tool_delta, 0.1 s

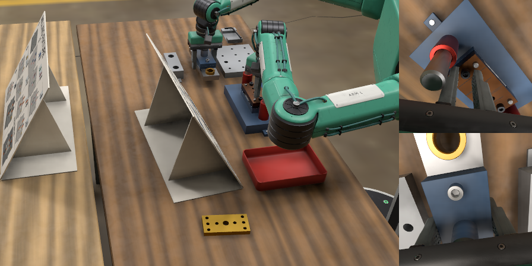R 62 930 1614, -1 100 0, -97 -1 -24, 56. L 233 871 1342, -1 100 1, -79 -1 61, 20. Camera 958, 3 61 79, 100 -5 0

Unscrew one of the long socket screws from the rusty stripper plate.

R501499492500500500490 L500499499501500558500
